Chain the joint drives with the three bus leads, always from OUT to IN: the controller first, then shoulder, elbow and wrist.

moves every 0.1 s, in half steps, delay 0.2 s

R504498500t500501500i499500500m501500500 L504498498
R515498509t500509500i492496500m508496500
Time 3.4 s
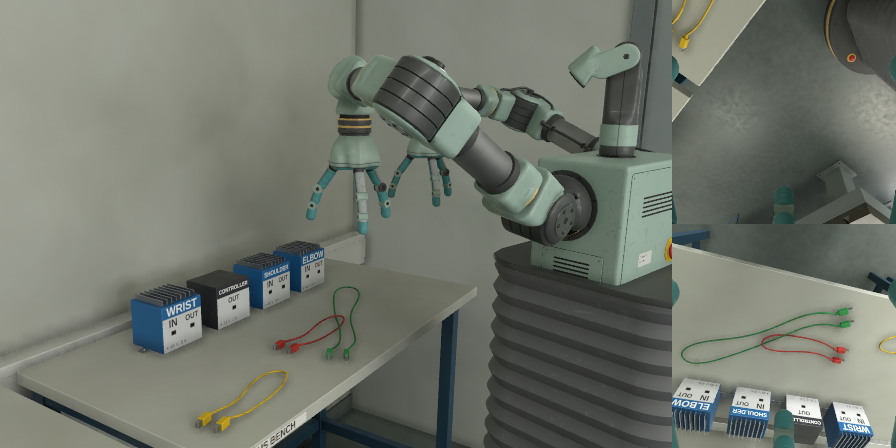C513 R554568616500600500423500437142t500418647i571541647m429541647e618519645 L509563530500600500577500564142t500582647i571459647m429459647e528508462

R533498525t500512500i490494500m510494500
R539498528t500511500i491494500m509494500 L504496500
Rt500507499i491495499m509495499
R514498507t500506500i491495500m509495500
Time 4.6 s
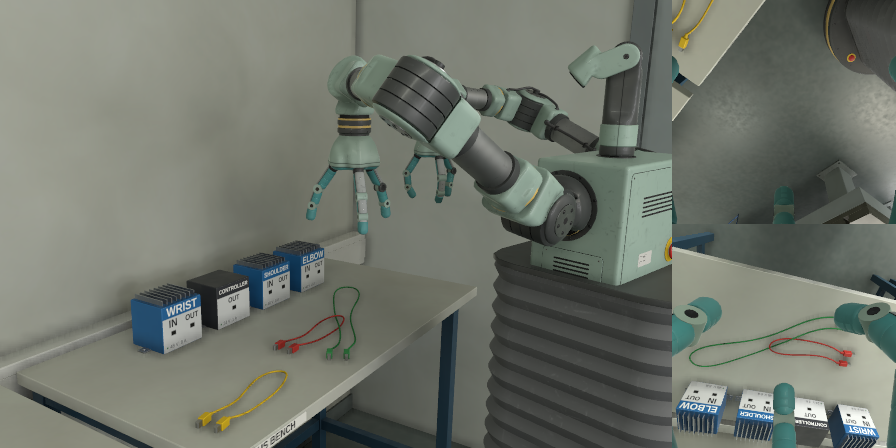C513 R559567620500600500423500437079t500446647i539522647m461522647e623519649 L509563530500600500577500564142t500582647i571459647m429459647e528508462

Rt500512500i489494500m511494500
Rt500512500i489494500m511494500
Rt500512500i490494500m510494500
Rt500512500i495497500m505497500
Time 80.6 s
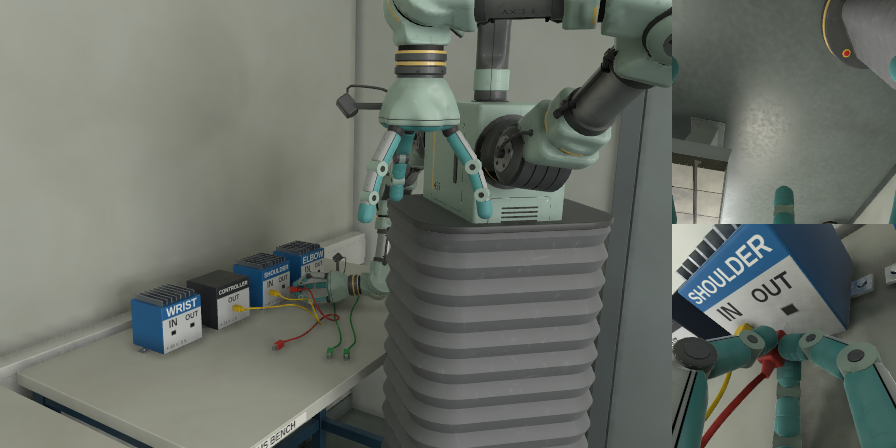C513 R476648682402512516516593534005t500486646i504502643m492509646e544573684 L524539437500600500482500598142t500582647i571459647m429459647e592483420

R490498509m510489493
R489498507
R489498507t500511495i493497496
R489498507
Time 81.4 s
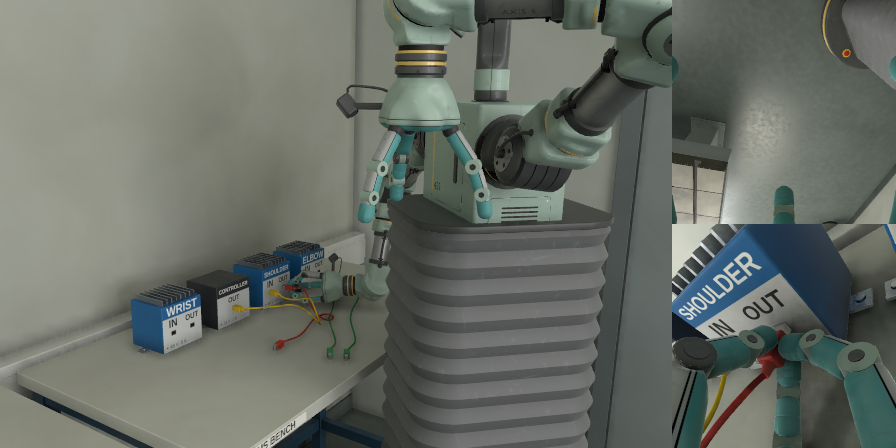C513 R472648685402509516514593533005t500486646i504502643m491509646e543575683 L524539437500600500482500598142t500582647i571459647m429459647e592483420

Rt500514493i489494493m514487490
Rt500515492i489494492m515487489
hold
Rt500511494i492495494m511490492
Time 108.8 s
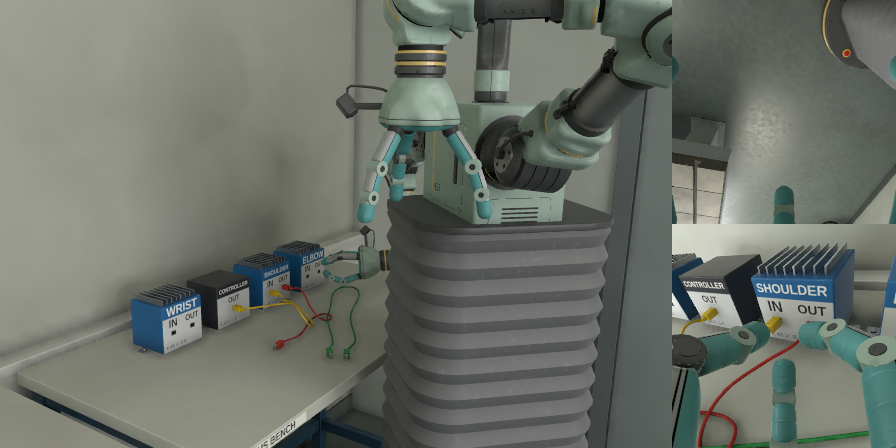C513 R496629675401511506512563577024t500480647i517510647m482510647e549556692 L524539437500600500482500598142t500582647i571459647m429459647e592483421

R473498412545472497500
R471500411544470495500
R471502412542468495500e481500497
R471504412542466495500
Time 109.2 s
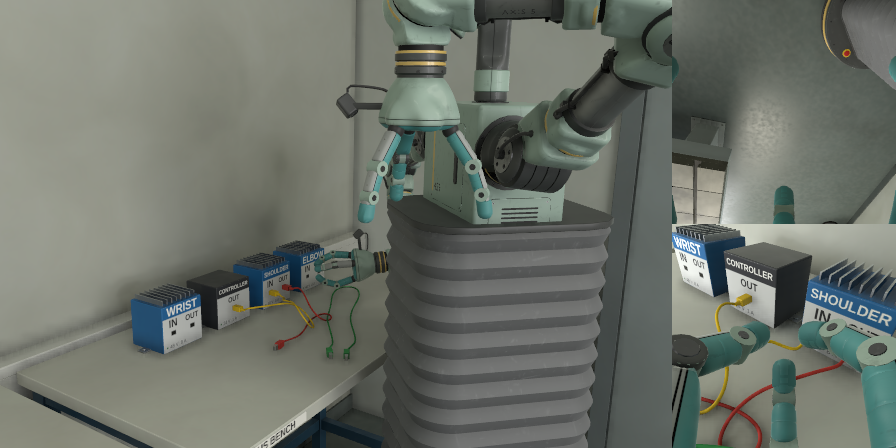C513 R491628659401513494500541591024t500480647i517510647m482510647e548556691 L524539437500600500482500598142t500582647i571459647m429459647e592483421

R471506412542462495500
R471510412544460493500
R472514414544458493500
R472516416544456495500
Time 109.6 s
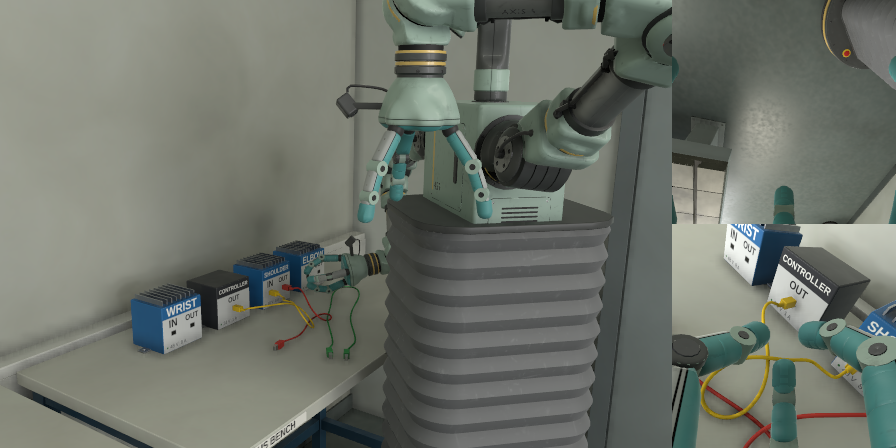C513 R486629643404519478481517597024t500480647i517510647m482510647e545557691 L524539437500600500482500598142t500582647i571459647m429459647e592483421

R470518417543454497500
R470522417543452497500
R471528419543450497500
R475534426545448497500
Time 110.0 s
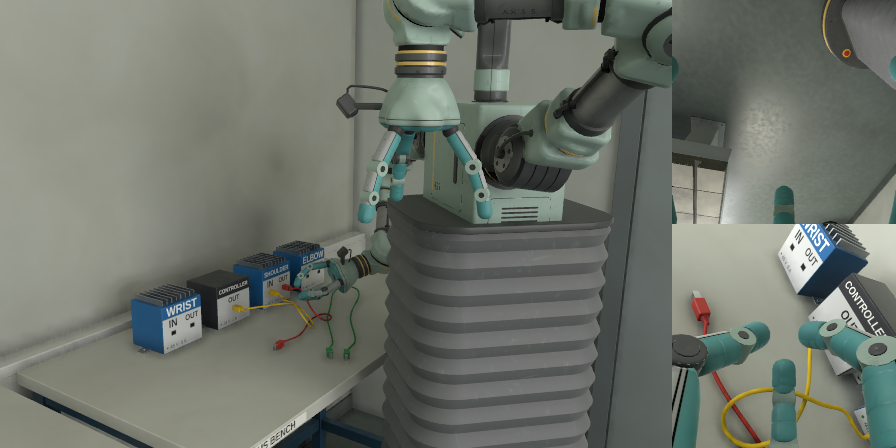C513 R481633628413530461457493590024t500480647i517510647m482510647e542557690 L524539437500600500482500598142t500582647i571459647m429459647e592483421

R478540438545446499500
R484540453543446499500
R488538470544446501500
R494530483537452501500
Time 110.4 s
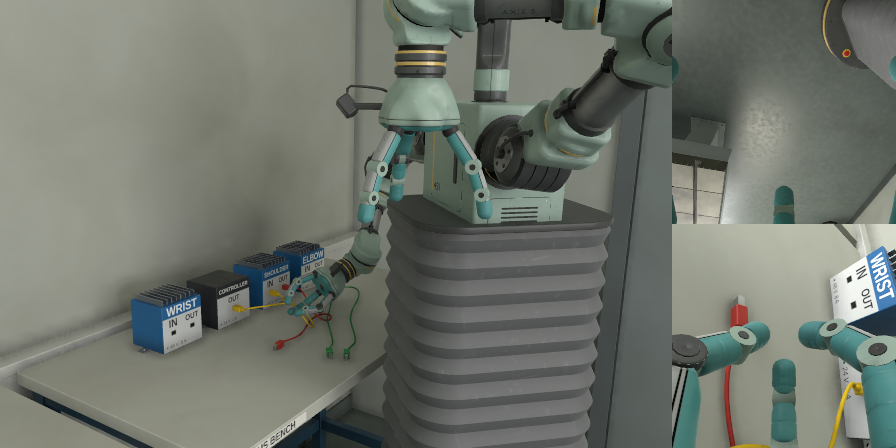C513 R476640615427543446433472569024t500480647i517510647m482510647e538560688 L524539437500600500482500598142t500582647i571459647m429459647e592483421

R497522495532460502500
R499512498519474501500
hold
hold
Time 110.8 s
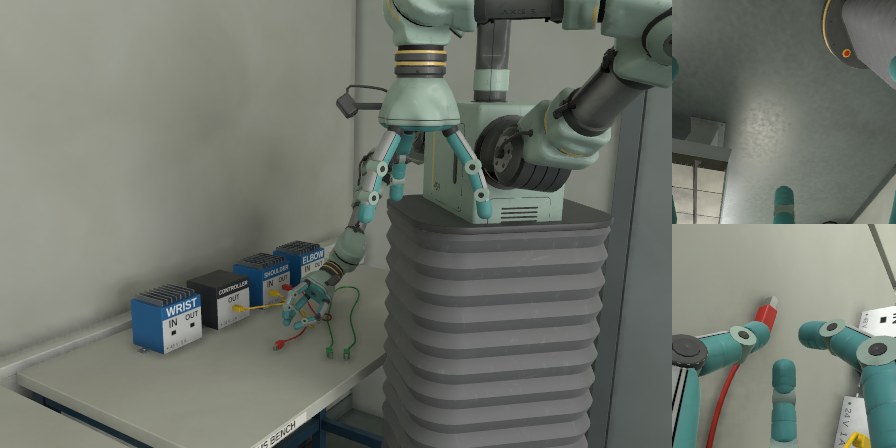C513 R475645612443555439418460541024t500480647i517510647m482510647e534560687 L524539437500600500482500598142t500582647i571459647m429459647e592483421

hold
hold
R493504487
R483510475
R474522465
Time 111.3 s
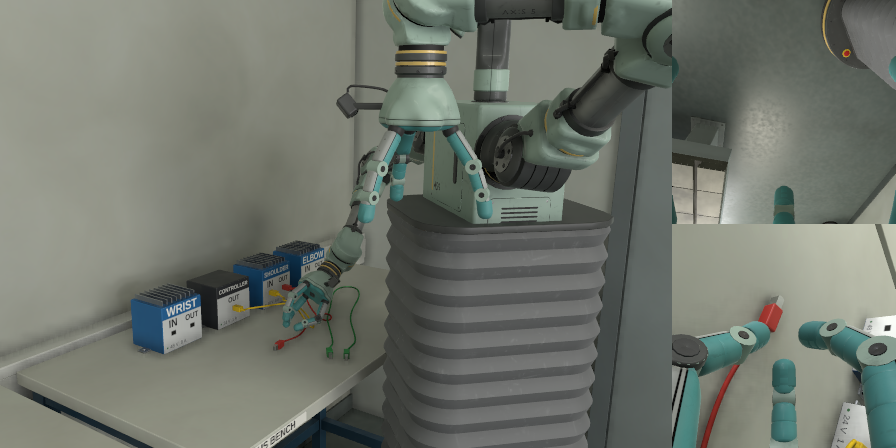C513 R475646612445556438417459537024t500480647i517510647m482510647e534560687 L524539437500600500482500598142t500582647i571459647m429459647e592483420

R473528466500498500500
R478532473
R485530481
R493524489
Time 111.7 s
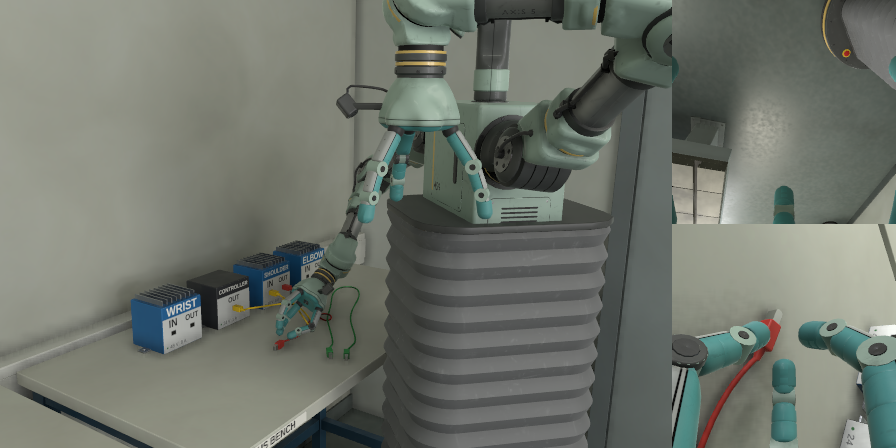C513 R471650607445556438417459536024t500480647i517510647m482510647e531565684 L524539437500600500482500598142t500582647i571459647m429459647e592483421

R497516497
R499508498
hold
hold
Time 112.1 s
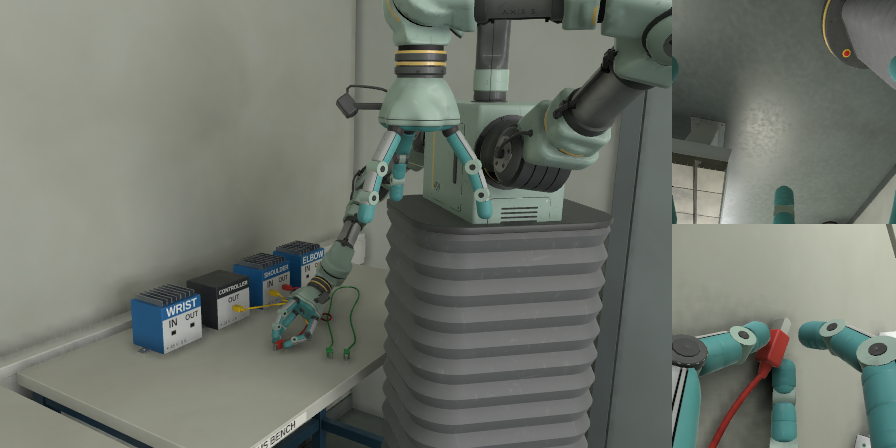C513 R469654605445556438416459536024t500480647i517510647m482510647e530570681 L524539437500600500482500598142t500582647i571459647m429459647e592483421

hold
R502500499t500505500i496497500m505497500
Ri495497500
R502502499t500505500i495497500m505497500
Rt500500499i495497499m501499499
R502500501t500502499i498499499m503498498
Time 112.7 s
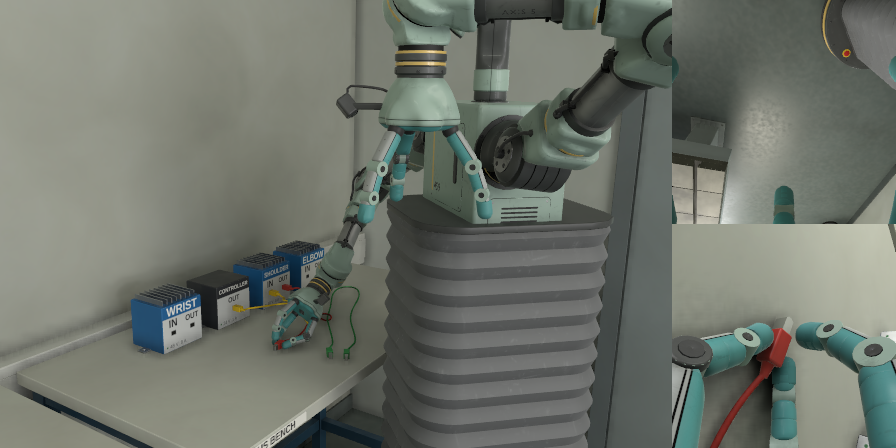C513 R469655605445556438416459536018t500484647i515509647m485509647e530571681 L524539437500600500482500598142t500582647i571459647m429459647e592483420

R502500501t500508497i491495495m511492494
Rt500516493i483490489m520488488
Rt500520489i480488485m524484483
Ri483490488
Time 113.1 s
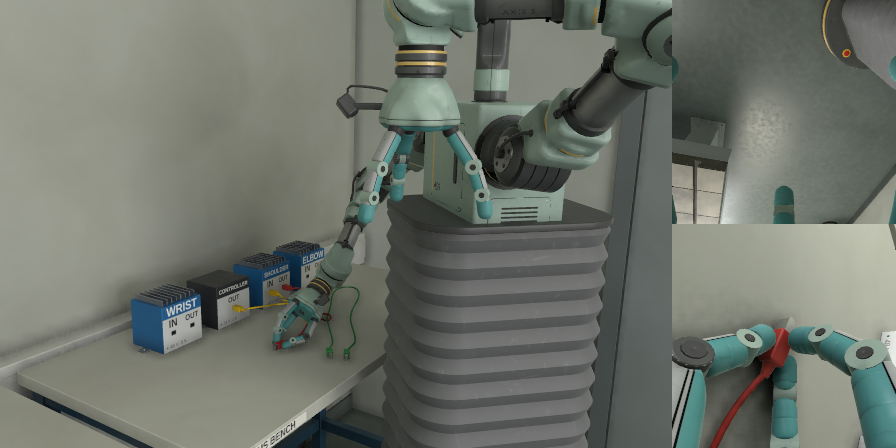C513 R469655605445556438416459536011t500485646i509505645m487509647e530571681 L524539437500600500482500598142t500582647i571459647m429459647e592483420

Ri484490488m521483484
Rt500518490
hold
R502498501
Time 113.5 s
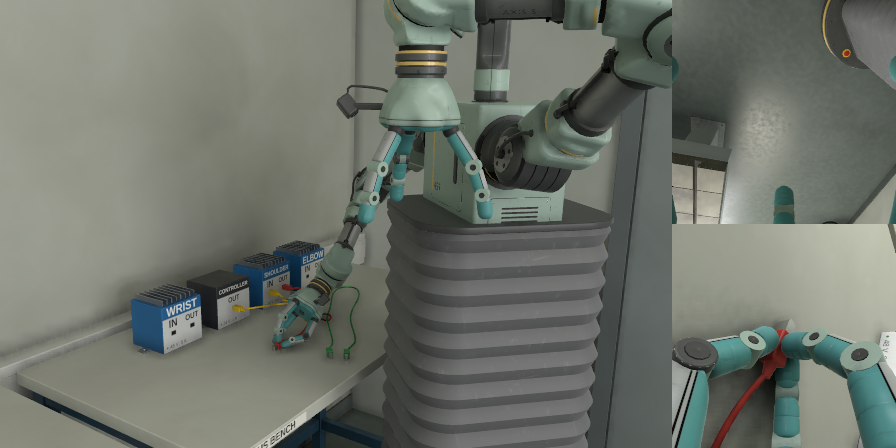C513 R469655605445556438416459536006t500487646i506504643m490509646e530571681 L524539437500600500482500598142t500582647i571459647m429459647e592483421

hold
R502494501m520482484
R502490501
R510478497
R521464493498500501500i486492490m520481484
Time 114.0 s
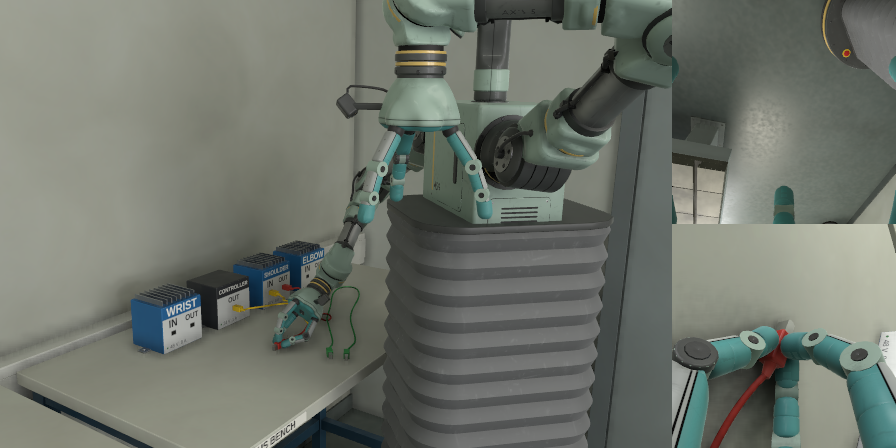C513 R469655605445556438416459536006t500487646i505503643m490509646e530571681 L524539437500600500482500598142t500582647i571459647m429459647e592483421

R546446492489508499500
R571436496479516497500
R599440516466526494500
R614450534455532495500
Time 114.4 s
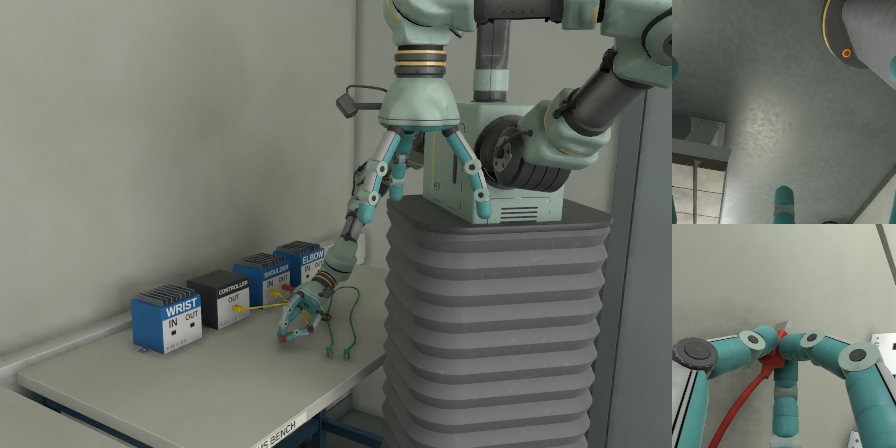C513 R473649604444554437417460539005t500487646i504503643m489508646e530567683 L524539437500600500482500598142t500582647i571459647m429459647e592483421

R620464558449538495500t500519489i488492491m519480484
R622474574445540494500
R614482590442540492500
R605488603443540494500
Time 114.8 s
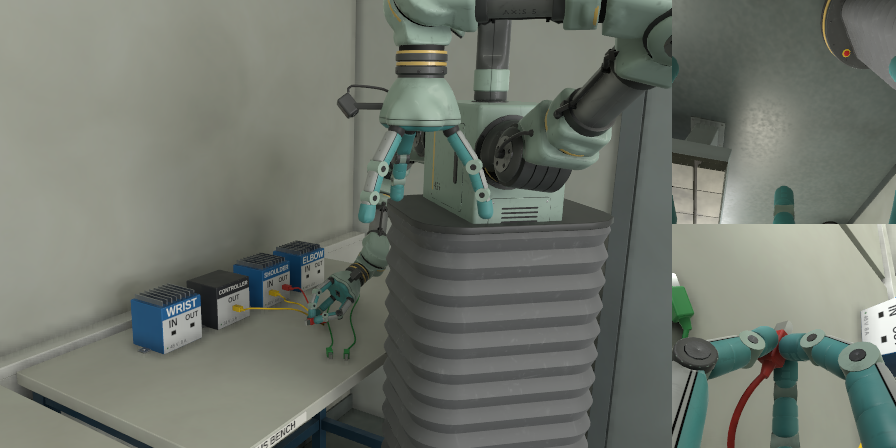C513 R491640610434541438426475563005t500486646i504503643m489508646e540561688 L524539437500600500482500598142t500582647i571459647m429459647e592483421

R594488614443540494500
R584490623443540494500
R571490630443540494500e531516498
R559490633445540494500
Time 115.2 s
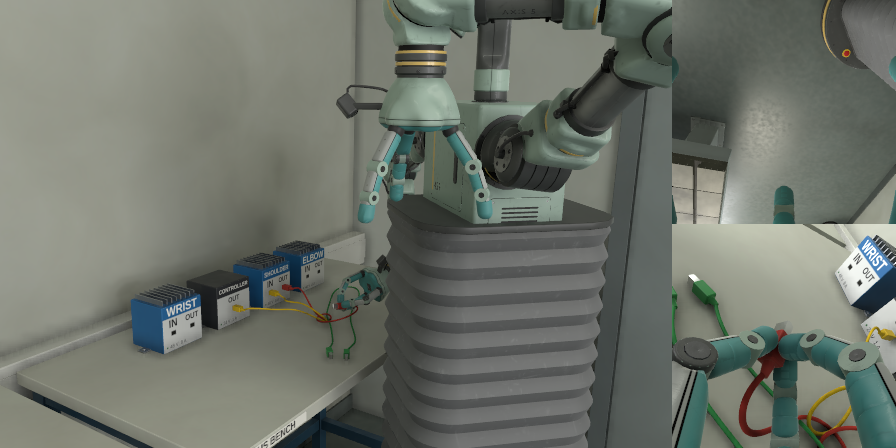C513 R508638628421525444443503582005t500486646i504502643m489508646e547560690 L524539437500600500482500598142t500582647i571459647m429459647e592483420

R546492637445542494500i489493492m519479484
R534492640445542494500
R516496642445542494500
R500498645445542494500
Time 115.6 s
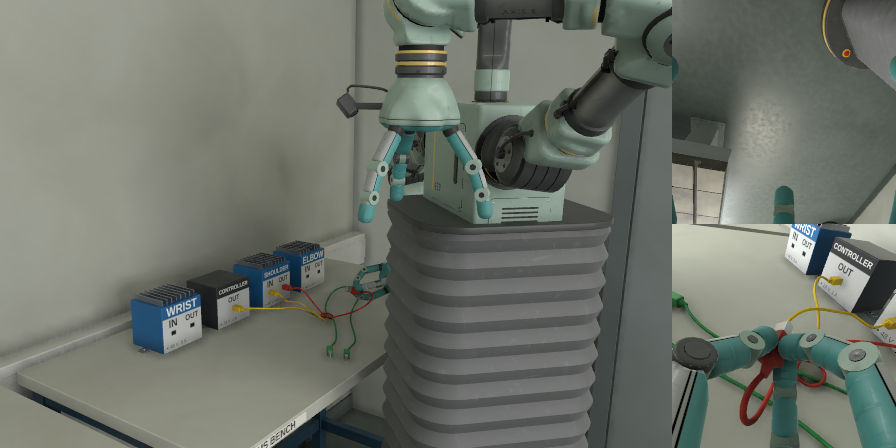C513 R518636651410512458464533587005t500486646i504502642m489507646e553562690 L524539437500600500482500598142t500582647i571459647m429459647e592483421

R479504642445542494500
R461508638445542494500i490494493m519479483
R442518629445542494500
R430526619445542494500
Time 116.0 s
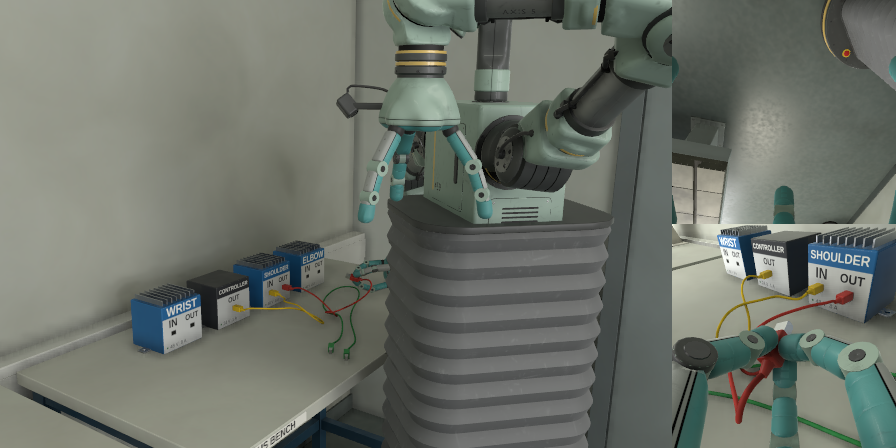C513 R517636676403506478486561578005t500486646i504502642m489507646e556564689 L524539437500600500482500598142t500582647i571459647m429459647e592483421

R422536605444542492500
R418540591446542491500
R425540571452538492500i491494494
R437538552459532494500
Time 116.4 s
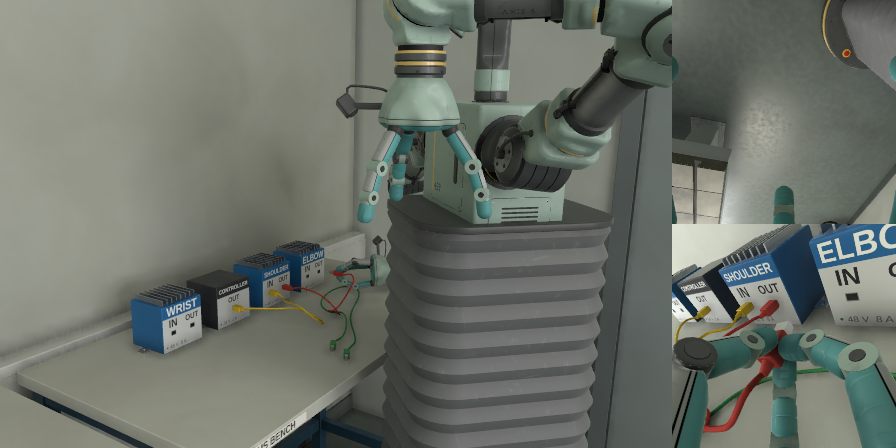C513 R505641696400506499505583556005t500486646i504502642m489507646e553568687 L524539437500600500482500598142t500582647i571459647m429459647e592483421

R455530534474522496500
R469520523487512497500
R485510512t499520488i492495494m518478483
hold
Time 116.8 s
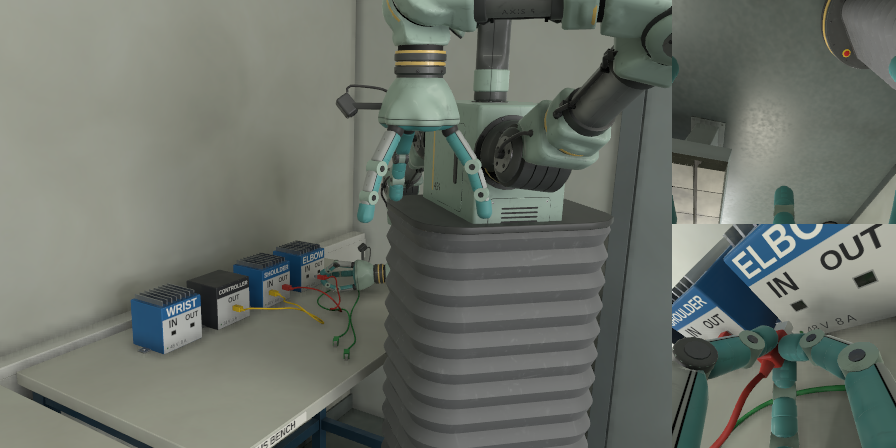C513 R495647706402511514515593535005t500486646i504502643m489507646e548572685 L524539437500600500482500598142t500582647i571459647m429459647e592483421

hold
R500498500t499520488i493495495
hold
hold
hold
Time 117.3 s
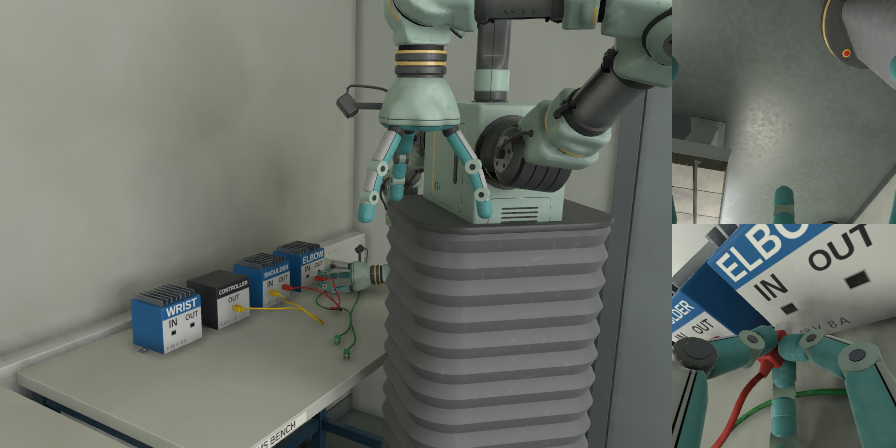C513 R493648707402512515516593534005t500486646i504502642m488507646e548573685 L524539437500600500482500598142t500582647i571459647m429459647e592483421

Rt499520488i494496496m518478483
hold
R500496500t499523485i492495495m521476480
R497496505506498498500t499523485
R492496508512494497500t499522487
R487496512516492498500t499522487m520476481
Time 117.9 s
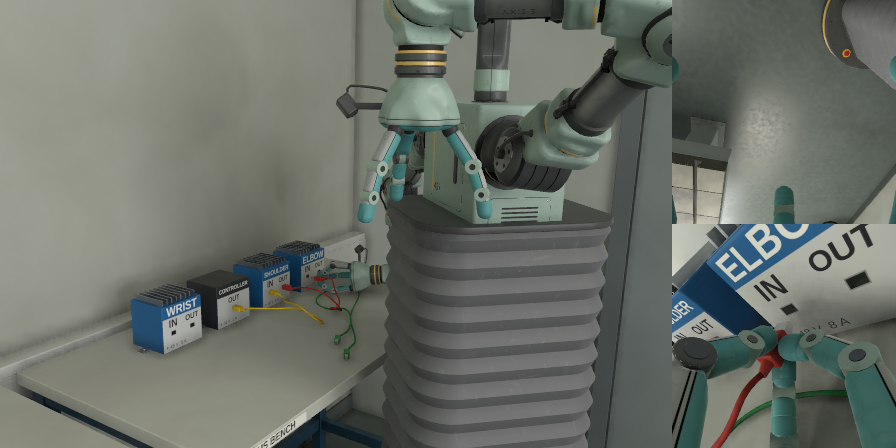C513 R493648707402512515516593534005t500486646i504502642m488507646e548573685 L524539437500600500482500598142t500582647i571459647m429459647e592483421

R486496510516492498500t499522486
R488496509t499522486i493495495
R490496509
R492496508
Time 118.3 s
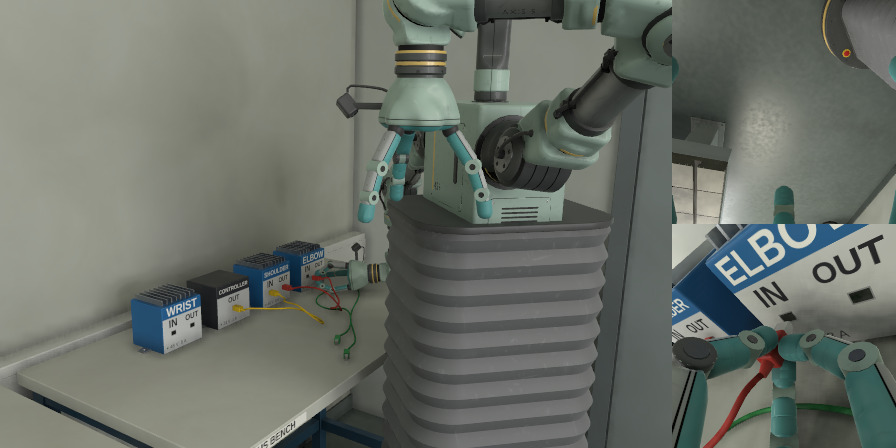C513 R491648708402512513516590541005t500486646i504502642m488507646e547573684 L524539437500600500482500598142t500582647i571459647m429459647e592483421

R491498506
R493498506
R493496506t499522486i494495496
R493496506
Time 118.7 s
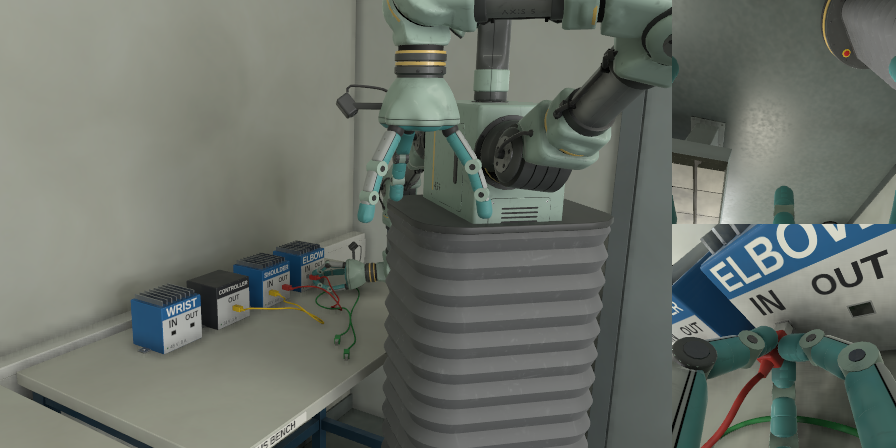C513 R489648710401512512516589543005t500486646i504502642m488507646e547573684 L524539437500600500482500598142t500582647i571459647m429459647e592483421

Rt499523486m521477480
Rt499523486i495496497
Rt499523486
Rt499523486
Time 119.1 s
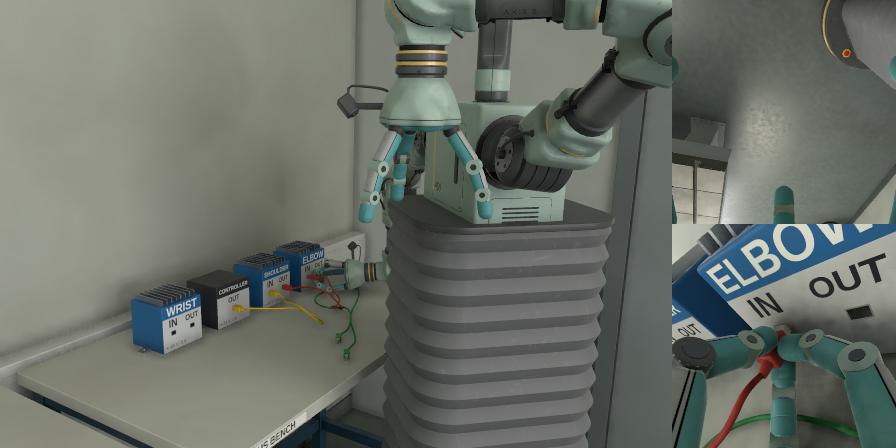C513 R488648710401512512516589543005t500486646i504502642m488506646e547574684 L524539437500600500482500598142t500582647i571459647m429459647e592483421

Rt499523486
R491496504t499523486
R487496507t499523486
R486496508t499523486i495496497
R486496510t499523486
R487496507t498523486
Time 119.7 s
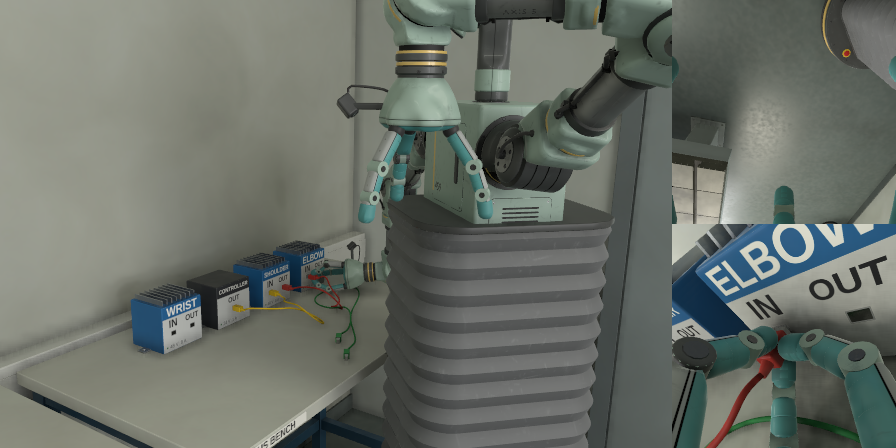C513 R488648711401512512516589543005t500486646i504502642m488507646e546574684 L524539437500600500482500598142t500582647i571459647m429459647e592483421

Rt498523486i496496498
Rt498523486
Rt498523486
Rt498523486
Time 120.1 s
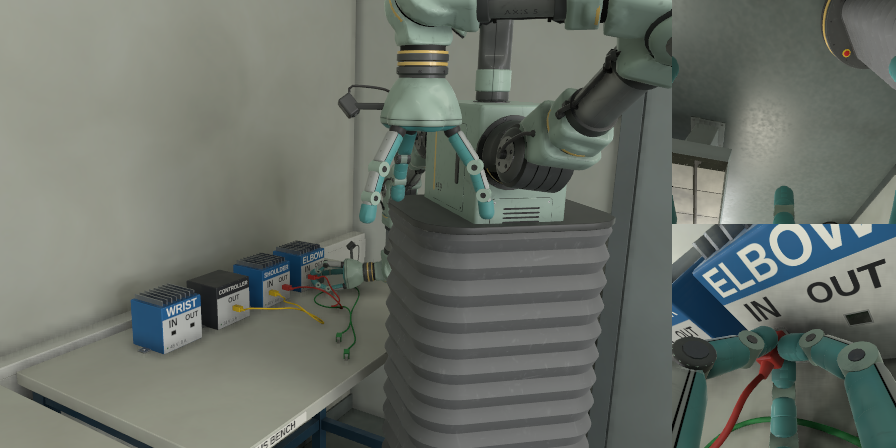C513 R488648711401513511516589543005t500486646i504502643m488506646e546574684 L524539437500600500482500598142t500582647i571459647m429459647e592483421

Rt498528481i491494494m526475474
R487496507t498529480i489492493m528474472
R486496508t498528481i489492492
R482496509t498528481m527474474
R480496511t498528481i490493493
R476496512t498528481
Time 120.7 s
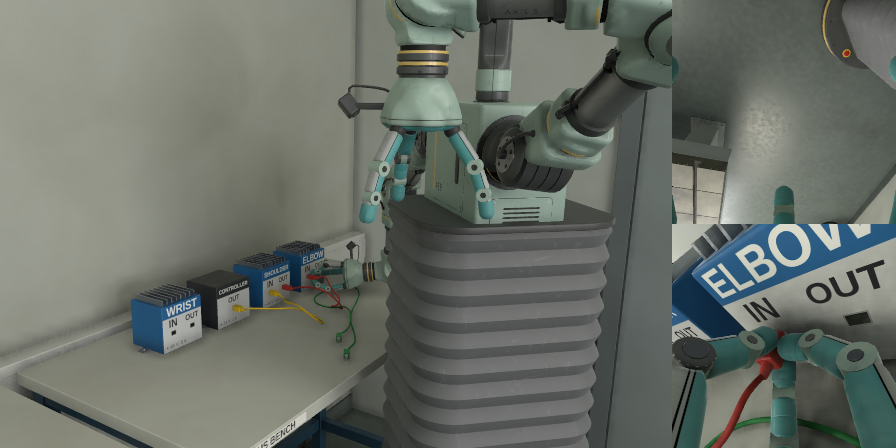C513 R487648711401513511516589543004t500486646i504502642m489506646e546574684 L525539437500600500482500598142t500582647i571459647m429459647e592483421

R474496513t500525484i478488480m531482474
hold
hold
Ri484488486m528477475
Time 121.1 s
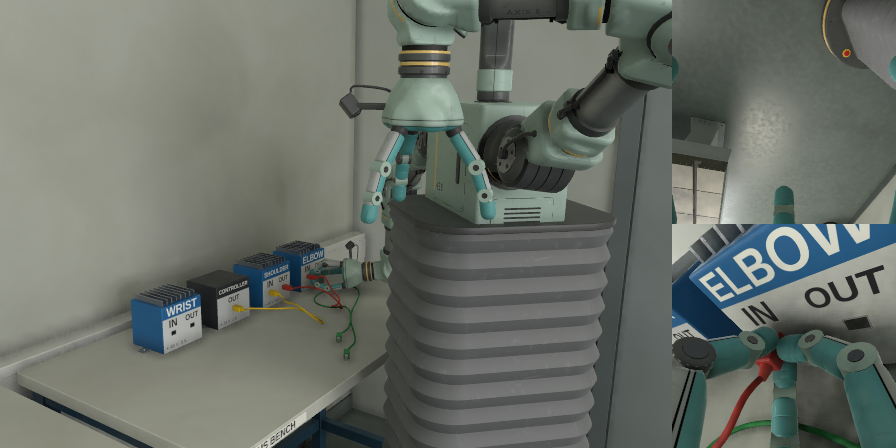C513 R486648712401512512516589543003t500487645i501502641m490509646e546574684 L525539437500600500482500598142t500582647i571459647m429459647e592483421

Rt500518490i489493491m520481482
Rt500493503i513507509m493497503
R490500501t500490503i519511509m489503503
R498498501
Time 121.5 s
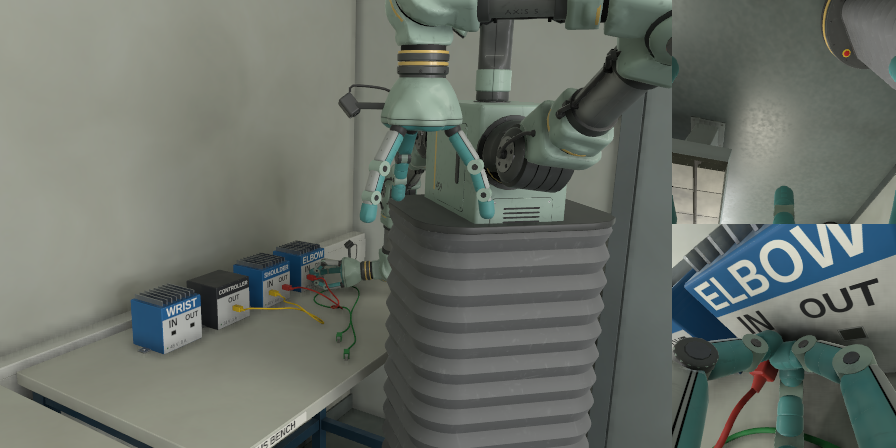C513 R486648713401512512516589543000t500490643i498499638m495510644e546574684 L525539437500600500482500598142t500582647i571459647m429459647e592483421

R506494500t500491503i513509505m489502503
R512490499499502498500t500494503i513509506m492500502
R517490494497504495500i514509506m495497501
R522492482496508493500t500501500i514509506m498498500
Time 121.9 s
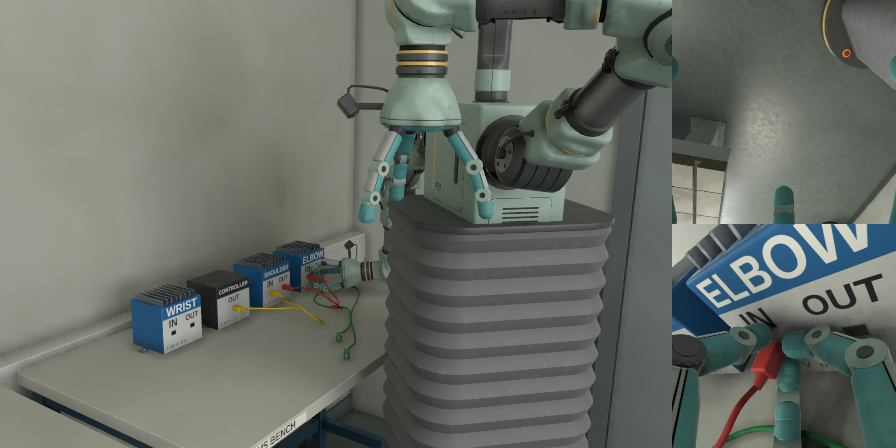C513 R486648712401512512516589543016t500480646i508504642m485512646e546574684 L524539437500600500482500598142t500582647i571459647m429459647e592483421

R524496471494508493500i513507504m500498499
R521500462m501498499
R515504461i498499499m501497499e494496502
R509502473i494496499m501499500
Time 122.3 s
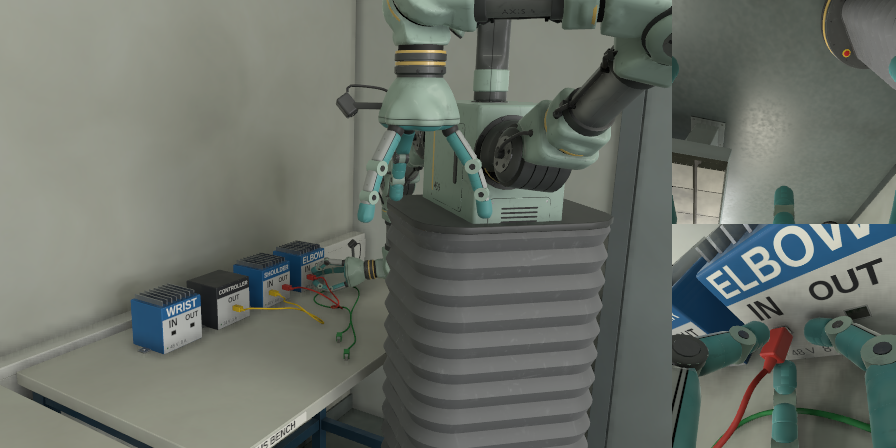C513 R489647710403517516522589540029t500480647i522513648m482511647e546569686 L524538438500600500482500598142t500582647i571459647m429459647e592483421

Ri494496498
hold
hold
Rt500506500i496498500m504498500
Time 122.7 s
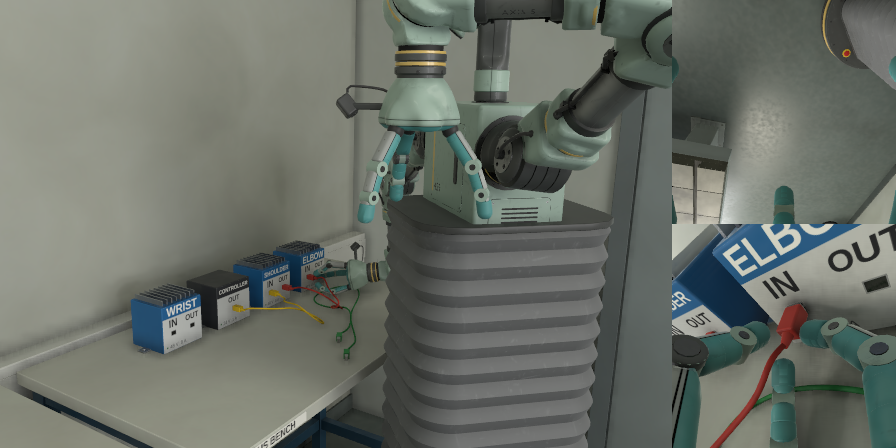C513 R491648705403517516522589540024t500480647i518510647m483509647e546569686 L524539437500600500482500598142t500582647i571459647m429459647e592483421

hold
Rt500506500i496498500m504498500
R500498500t500506500i496497500m505498500
Ri496497500m504498500
Ri496497500m504498500
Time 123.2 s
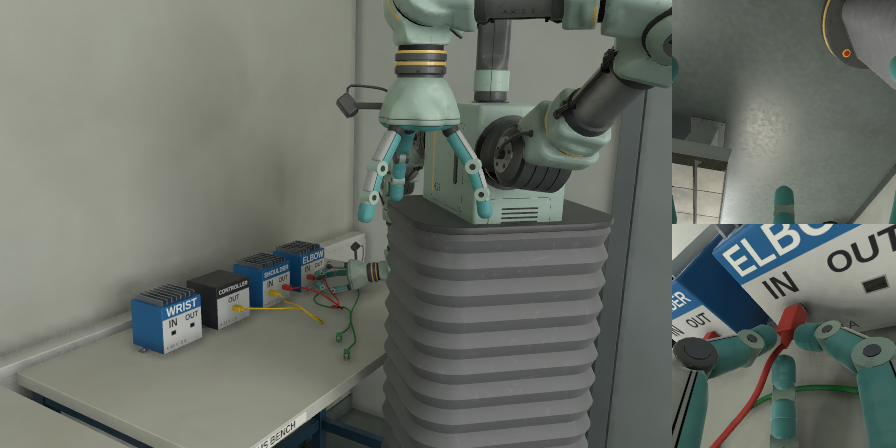C513 R491648705403517516522589540014t500486647i514508647m486508647e546569686 L524538438500600500482500598142t500582647i571459647m429459647e592483421

Rt500505498i495497498m505497498
Rt500501499i497498499m502499500
Rt500501499i496498499
hold
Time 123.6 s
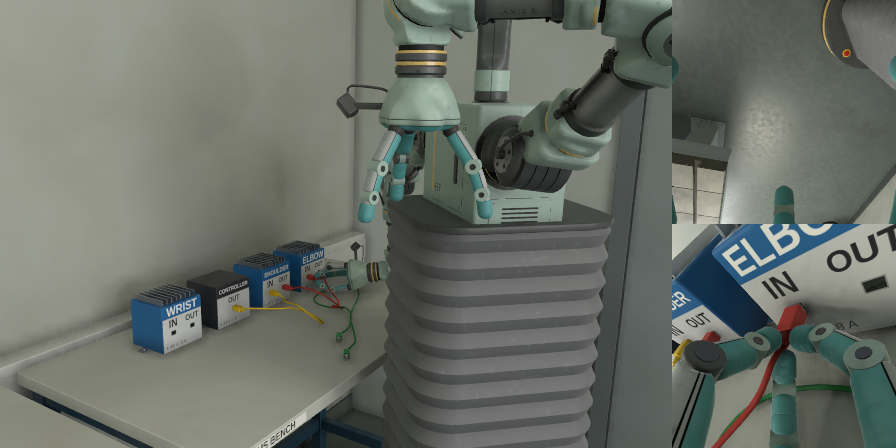C513 R491648705403517516522589540006t500490647i511506647m491505646e546569686 L524539437500600500482500598142t500582647i571459647m429459647e592483421

Rt500502499i495497499
R494496502t500503499
R491496504i495497498
R487496507i494497498m501499499
R484496508t500503498m502499499
R480496509t500504498
R478496510
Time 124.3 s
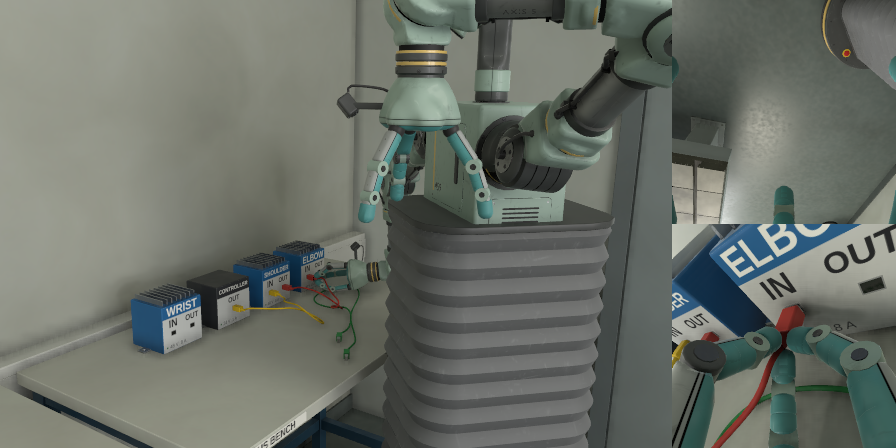C513 R491648706403517516522589540006t500489647i509505647m490505647e546569686 L524539437500600500482500598142t500582647i571459647m429459647e592483421

R473496509m506499498
R473496507i499498500
R477498506m506497497
Ri499497500m506496497
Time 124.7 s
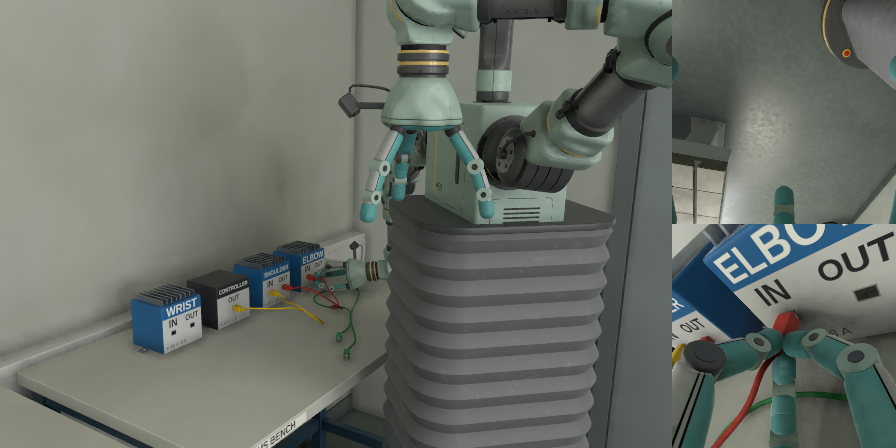C513 R490648707403518516523589540004t500491646i506505646m489507648e545569686 L525538437500600500482500598142t500582647i571459647m429459647e592483421

R479498506i499497499m507495497
Ri499497499m507494496
Rt500501500i499496499m507493496
Rt500501501m507492496
R477498508i500496499
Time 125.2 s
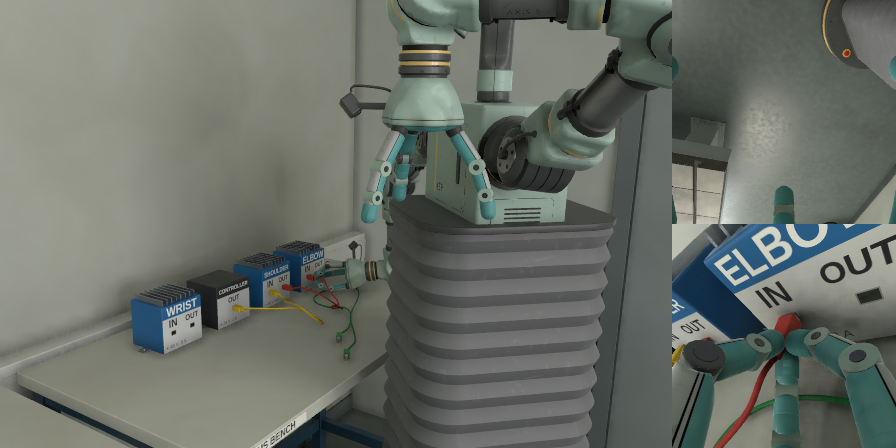C513 R490648707403517516522589540004t500491646i507506647m490508648e545569686 L525539437500600500482500598142t500582647i571459647m429459647e592483421

R474496511m507491495
R471496514t500501501m508491495
R469496516m508490495
hold
Rm508489494
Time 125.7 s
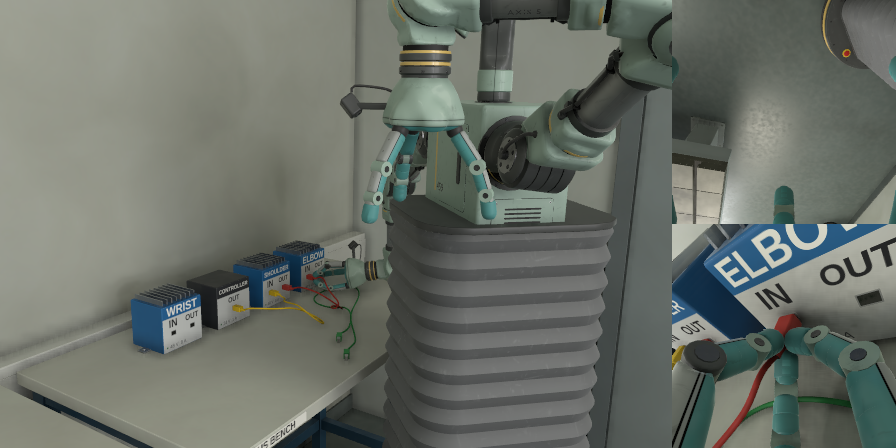C513 R489648708403517515522589540005t500491646i509504647m490508648e545569686 L525539437500600500482500598142t500582647i571459647m429459647e592483421

Rt500500501m509489494
Rm509488494
Rm509488493
R474496511m509488493
R485496504i498498499
